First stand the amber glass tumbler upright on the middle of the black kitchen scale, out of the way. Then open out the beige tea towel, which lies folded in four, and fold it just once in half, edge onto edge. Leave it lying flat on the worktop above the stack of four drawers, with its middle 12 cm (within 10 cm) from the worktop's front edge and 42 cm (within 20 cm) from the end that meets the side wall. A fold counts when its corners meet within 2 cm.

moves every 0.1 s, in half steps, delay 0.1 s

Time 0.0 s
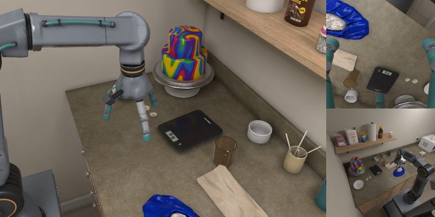C539 R484637413500600500461500592142t500418647i571541647m429541647e412569381

hold
R522510508502504500500
R555528519502510498500
R586546530503516495500
R601556535503518495500
R606558538503518495500
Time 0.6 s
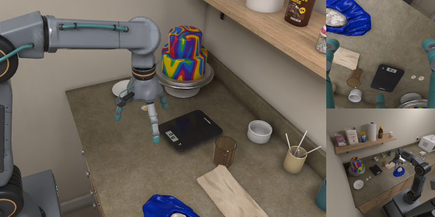C539 R493642417501600501467500594142t500418647i571541647m429541647e419570384

R606558538505520493500
R606558538505520493500
R606558538505520493500
R608558537505520493500
R608558537505520493500
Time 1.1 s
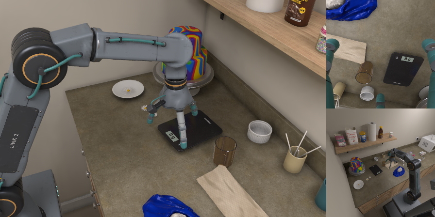C539 R517655425505600503481498598142t500418647i571541647m429541647e442581393

R608558537505520493500
R606556538505518493500
R606556538505518493500
R606556538505520493500
R606558540505520493500
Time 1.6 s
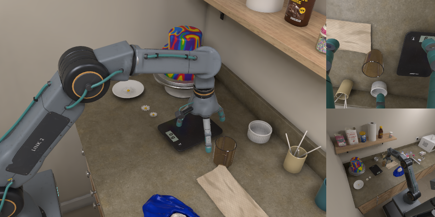C539 R537666432509600504493496600142t500418647i571541647m429541647e457593399

R606558540505520493500
R584546530503516493500
R551528518
R522510506
hold
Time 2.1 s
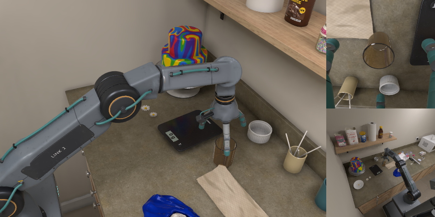C539 R554676439512599505504495600142t500418647i571541647m429541647e473613406

hold
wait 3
R498496498
R498494498
hold
hold
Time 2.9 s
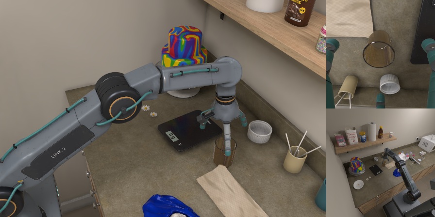C539 R555676439513599505505494600142t500418647i571541647m429541647e474614406

hold
R500502500t500501500i499500500m501500500
R505528505t500505500i496498500m504498500
R511558512
R511576512t500504500i496498500m504498500
R508578509t500503500i497498500m503498500
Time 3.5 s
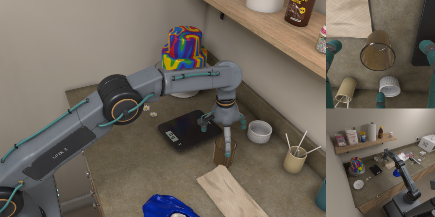C539 R556683440513599505505495600138t500423647i566539647m434539647e476617407

R503576504t500503500i497498500m503498500
R500570502i500499500m500499500
R500550500t500505501i493496502m508496502
Rt500501500i499500500m501500500
Rt500505501i492496501m508496501
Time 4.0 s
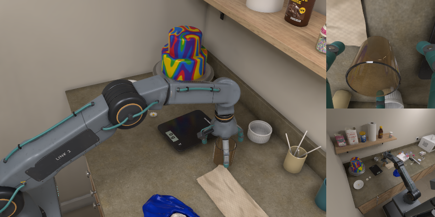C539 R557696441513599505505495600125t500428647i561535648m439535648e477621408

Rt500498500i503502499m497501499
Rt500504501i495497501m505497501
Rt500497499i504502499m496502499
Rt500504499i499499499m501499499
Rt500504499
Ri498499499m502499499
Rt500504499i497498499m503499499
Rt500503500i497498500m504498500
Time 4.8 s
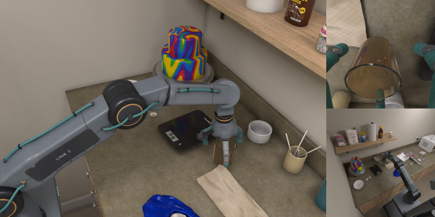C539 R557696441513599505505494600114t500436646i557533647m443533647e477621408

Ri496498500m504498500
Rt500502500i495497500m504497500
Rt500502500m504497500
Rt500502500i496498500m504497500
Rt500503500i496497500m505498500
Rt500503500i495497500m505498500
Rt500503500m504498500
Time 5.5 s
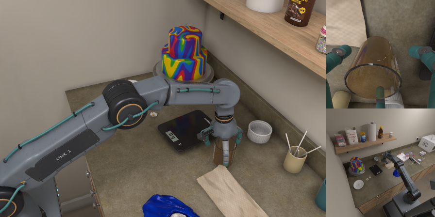C539 R557696441513599505505494600102t500439647i551529647m450529647e477621408

Rt500503500i495498500m504497500
Rt500504500i495498500m504497500
Rt500504500i495498500m504497500
Rt500504500i496497500m504498500
Rt500504500i496497500m504498500
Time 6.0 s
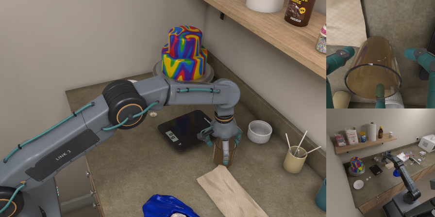C539 R557696441513599505505494600089t500445647i544526646m456525647e477621408

Ri496497500m505498500
Rt500504500i496497500m504498500
Rt500505500i496498500m504498500
Rt500501500i496498500m504497500
Rt500499500i496498500m504497500
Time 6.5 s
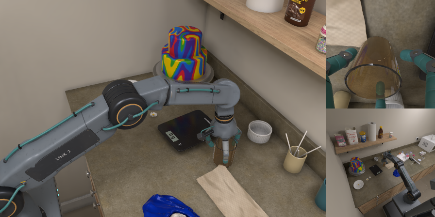C539 R557696441513599505505494600076t500450647i538522647m461522647e477621408

Ri496498500m504497500
Ri496498500m504498500
Ri496498500m504498500
Ri496497500m501500500
Ri496497500m499500500
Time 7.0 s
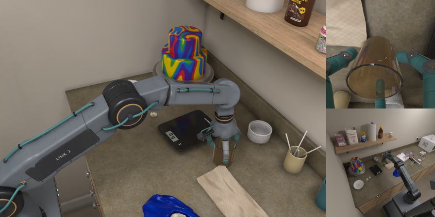C539 R557696441513599505505494600070t500448647i533519647m466519647e477621408

Ri496497500
Rt500505500i495497499m506497499
Rt500512499i488493496m515492496
Rt500518497i481489492m522488492
Rt500518497i479488491m521487492
hold
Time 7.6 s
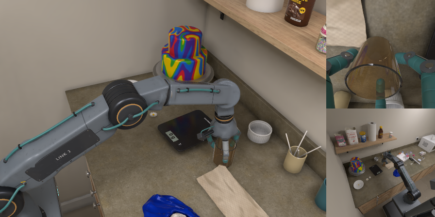C539 R557696441513599505505495600064t500451646i530517646m468519646e477621408

R498496498
Ri480489492
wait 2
R498458498
R495424503
R482404524500496500500
R468412551500490500500
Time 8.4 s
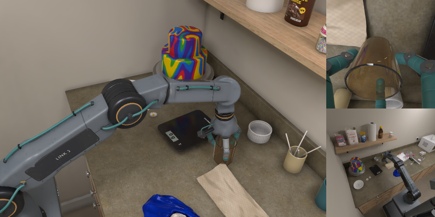C539 R557689441513599505505494600064t500451646i529517646m468519646e476619408

R449440582500484500500
R437468601500480500500
R429490612500478500500
R426500617500476500500
R426500619502476500500
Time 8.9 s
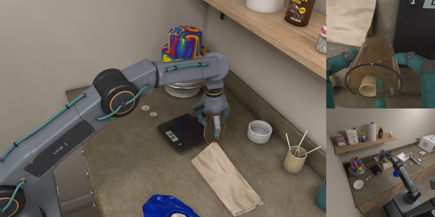C539 R546681460512599506492495600064t500451646i529517646m468519646e469616418

R427502615502478502500
R437514601500480502500
R447530580500484500500
R467542550
R482544524
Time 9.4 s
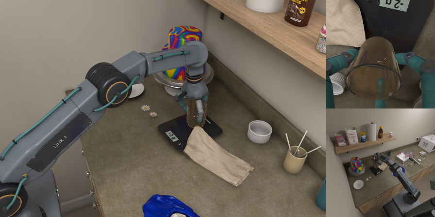C539 R533684481511599508478495597064t500451646i529517646m468519646e464619428

R493538506
R496530501
hold
hold
hold
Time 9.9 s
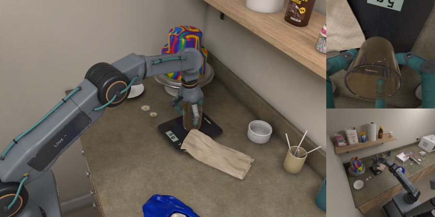C539 R532692484511599508477494597064t500451646i529517646m468519646e464620429

hold
hold
hold
R499496496i481488492
hold
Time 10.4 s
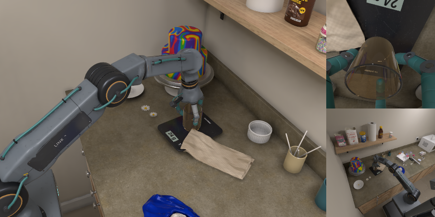C539 R532692484511599508477494597064t500451646i529517646m468519646e464620429

hold
R499498496t500509499i490494497m510493497
Rt500501500i499500500m500500501
Rt500498500i502501500m498501500
Rt500496500i503502500m497502500
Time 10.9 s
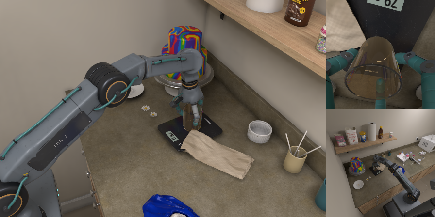C539 R532692483511599508477494597066t500450646i530518646m467520647e464620429

Rt500490500i514508500m487507499
Rt500477500i528516500m475514499
Rt500484500m477513500
Rt500492500m485508500
Rt500502500i506503499m495503500
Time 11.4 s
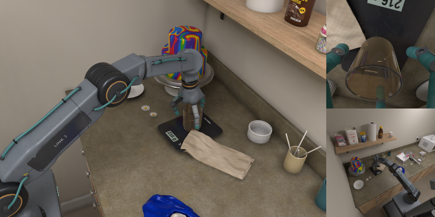C539 R532692483511599508477494597117t500430647i556533647m444533647e464620429

Rt500502500
hold
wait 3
R493460495
R490422492
R492394481500502500500
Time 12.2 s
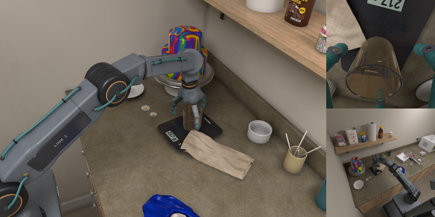C539 R532691483511599508477494597120t500432647i559534646m441534647e464619429

R501394465500506500500
R524426438502514500500
R546458413504522497500
R561490398504530497500
R568506392504532497500
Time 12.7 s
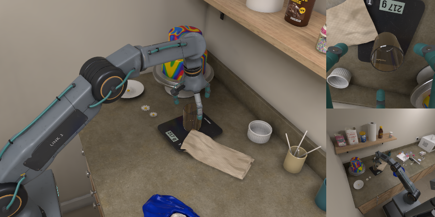C539 R536673473513599509485493599120t500432647i559534646m441534647e464611420

R573522395504530497500
R575532399502526498500
R577544407502522498500
R576554413501518496500
R577562419501516496500
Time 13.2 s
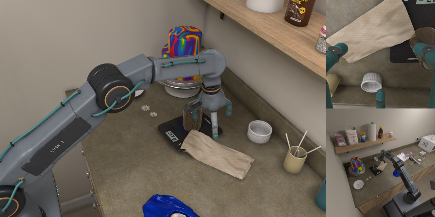C539 R551680452516598508505491600120t500432647i559534646m441534647e472614411

R578566421502516498500
R580568422502516498500
R575564426502516498500
R552546446
hold
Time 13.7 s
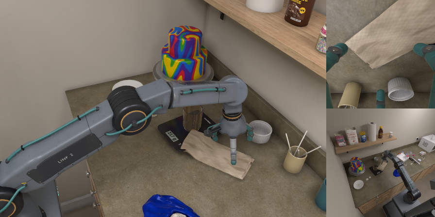C539 R567693436518598507516490598120t500432647i559534646m441534647e482629405

hold
R501498496500502498500
hold
hold
hold
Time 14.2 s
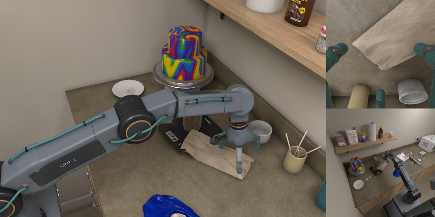C539 R569695434519598506518490598120t500432647i559534646m441534647e483630404

R502510500t500512500i489494500m510494500
R506524499
R508536498t500510500i489494500m510494500
R510540498t500505500i489494500m510494500
R508536498i489494500m510494500
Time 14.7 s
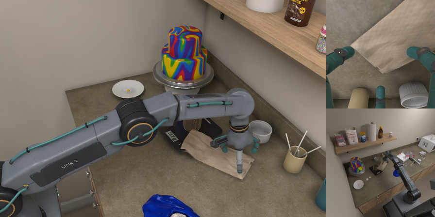C539 R571700434519598506518490598093t500444647i546527646m453527647e484634404

R506534499t500504500i490494500m510494500
R504528497t500507500i490494500m510494500
R502524498t500509500i490494500m510494500
Rt500510500i490494500m511494500
Rt500512500i496497500m506497500
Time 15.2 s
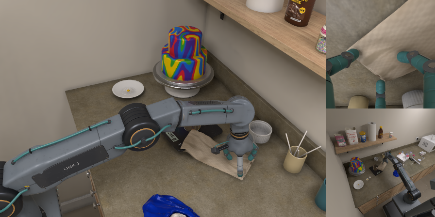C539 R572706434519598506518490598064t500454647i531518647m468519647e486637404

Rt500512500i496497500m505497500
R498502500t500512500i497498500m503498500
Rt500509498i487492496m513492496
Rt500517494i474485489m526485489
Rt500519492i471483485m529483485
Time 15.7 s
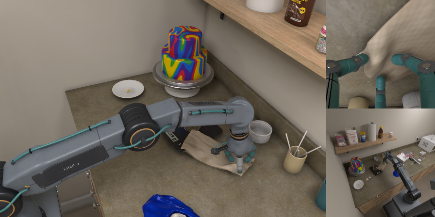C539 R572707434519598506518491598038t500469646i522513645m478513645e486637405

Rt500512496i485491493m515491493
Rt500502501i499499502m502499502
R498498498i501502505m499502504
Rt500499502
R496498501t500502501i498500501m502499501
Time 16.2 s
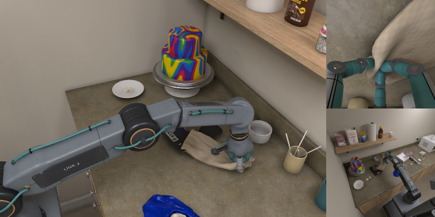C539 R572707434519598506518490598008t500481643i507504642m493504642e486637404

R496498501t500504500i496498500m504498500
R494498501t500505500
Rm504498500
R496498501i497498499
R496500501t500503499
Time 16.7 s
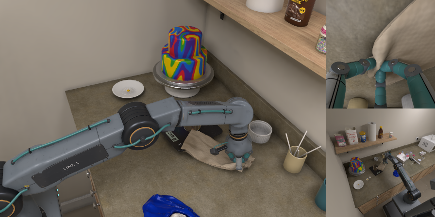C539 R571707434519598506518490598004t500484645i506503643m494503644e485636405

R496500501
Ri496498499
R496498501
R496498501t500503499m504498498
hold
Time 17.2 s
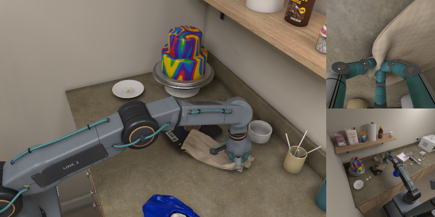C539 R571707434519598506518490598003t500484645i506503644m494503644e485636405

hold
hold
R487468509t500506498i494496496m507496496
R477438517t500514494i485491489m516491489
R470410522t500521488i476486479m525486479
R468408523t500522487i475486479m525486479
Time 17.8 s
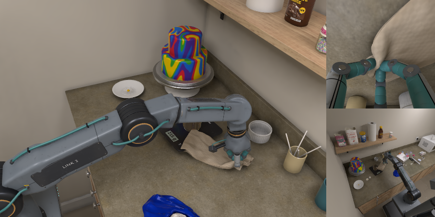C539 R568702436519598506518490598002t500485645i505503644m495503644e482630406

R477432515
R486462509
hold
hold
hold
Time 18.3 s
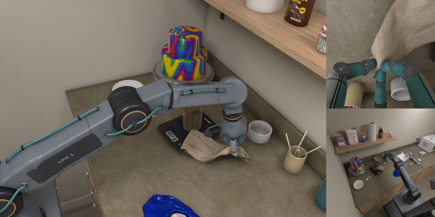C539 R565692439519598506518490598001t500486645i505503644m495503644e480625407

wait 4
R498498500
hold
hold
R476470511501504504500
R454444526502510508500
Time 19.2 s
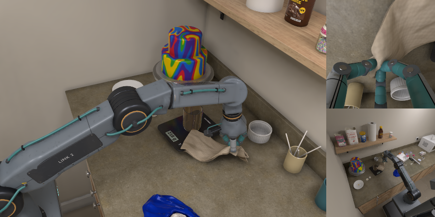C539 R565692439519598506518490598001t500486645i505503644m495503644e480625407

R438420537500514510500
R431414541500516512500
R429414541498518513500
R429416541498518513500
R429420541500518512500
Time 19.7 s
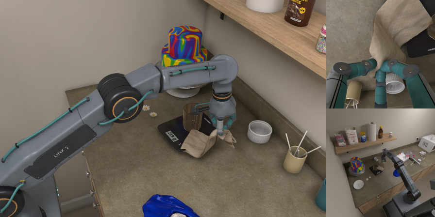C539 R551675448511599504530492595001t500486645i505503644m495503644e473616411

R429426541500518510500
R431432541500518508500
R433438540500520508500
R432444538499520506500
R432446538499522506500
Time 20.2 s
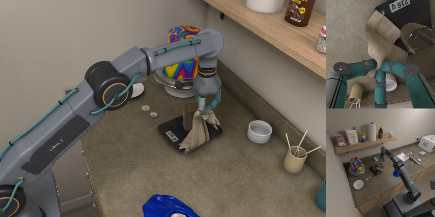C539 R537661457506600503543494590001t500486645i506503644m496503644e466610415

R430448539499522506500
R434452538499520506500
R454464526499514504500
R474480513
hold
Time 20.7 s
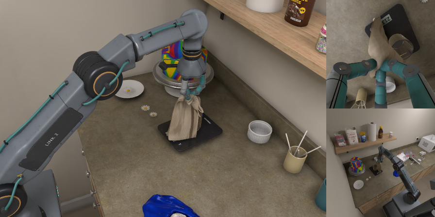C539 R526653464503600502554497584001t500486645i506503644m496503643e460606419

hold
hold
hold
hold
hold
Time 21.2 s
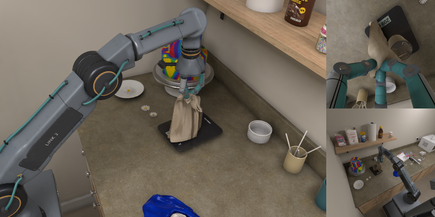C539 R526653464503600502554497584001t500486645i506503644m496503643e460606419

hold
hold
hold
hold
hold
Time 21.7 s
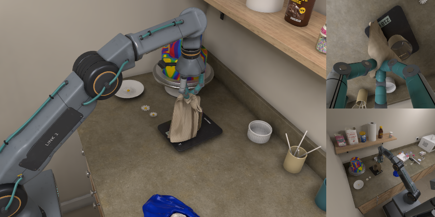C539 R526653464503600502554497584001t500486645i506503644m496503643e460606419

hold
hold
hold
hold
hold
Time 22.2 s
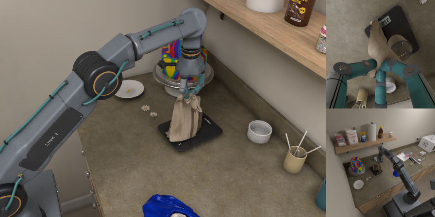C539 R526653464503600502554497584001t500486645i506503644m496503643e460606419

hold
hold
hold
hold
hold
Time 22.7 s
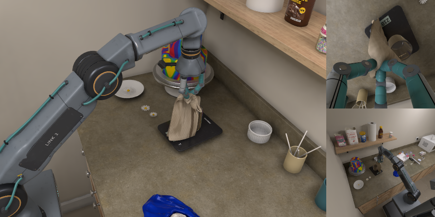C539 R526653464503600502554497584001t500486645i506503644m496503643e460606419

hold
R500484498502502498500
R500472498503504495500
R500462498505506495500
R500462498507506493500
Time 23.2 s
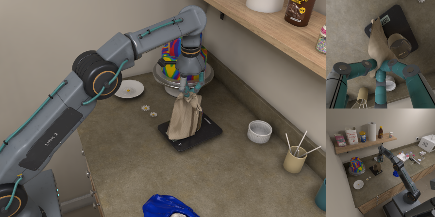C539 R526650464505600503555495583001t500486645i506503644m496503643e460605418

R500472498
R500482498
hold
hold
hold
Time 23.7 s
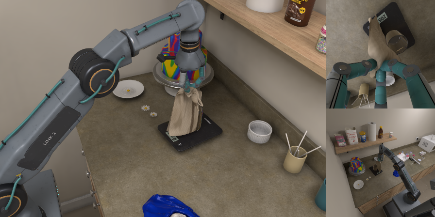C539 R526646464507600505557492582001t500486645i506503644m496503643e459603418

hold
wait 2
R500488498502500498500
R500480500503500495500
R500470502505500493500
R500470502505500493500
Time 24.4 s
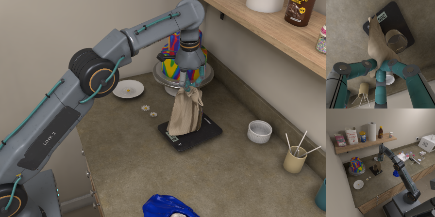C539 R526644464509599506557490582001t500486645i506503644m496503643e458602417

R500478500
hold
R500494498502500500500
Rm524485479
hold
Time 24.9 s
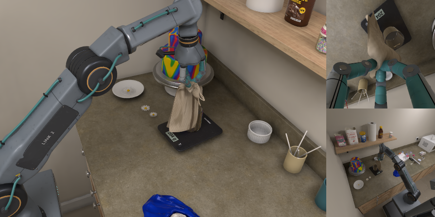C539 R526641465511599508556487582001t500486645i506503644m496503643e458601417

hold
hold
R498484498504502497500
R498468500505502493500
R498456500506504491500
